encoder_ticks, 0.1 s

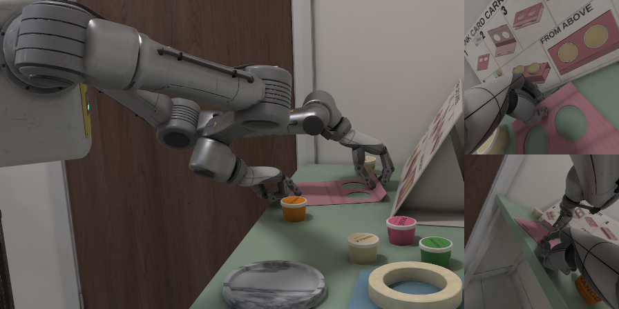R joints 76 -2 -96 78 -165 79 -72, 556 211 787, 34 5 -94, 93 14 34, 0, tips 27 85 102, 31 119 131, 5 44 71, -11 41 63. L joints 41 24 -31 71 30 -54 16, 802 206 817, 9 -3 -100, -95 29 -9, 3, tips 19 -51 131, 24 -70 134, 7 -69 134, -11 -72 131. Torso joints 750. Base. Camera 107 -1231 1334, 22 94 -26, 97 -25 -6
2910,2027,955,2936,176,2946,1233,0,27,85,102,31,119,131,5,44,71,-11,41,63,2510,2324,1696,2860,2384,1429,2232,3,19,-51,131,24,-70,134,7,-69,134,-11,-72,131,750,0,0,2048

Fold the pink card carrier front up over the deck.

2912,2018,937,2918,180,2932,1246,0,27,85,102,31,118,131,6,44,70,-11,41,63,2506,2323,1696,2860,2379,1438,2232,0,18,-59,128,24,-65,133,7,-67,134,-11,-71,131,751,0,0,2048
